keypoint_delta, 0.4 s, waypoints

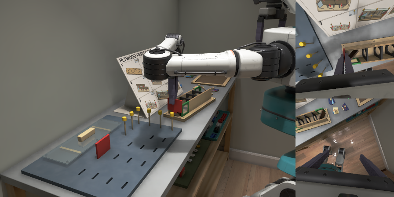R 553 188 1216, 0 100 0, 88 0 48, 128. L 101 398 1080, 0 100 0, 61 0 79, 5. Base. Camera 483, -1 34 94, 100 2 0

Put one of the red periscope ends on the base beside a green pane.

R500500500 L500521501498500497504500504 B500500500
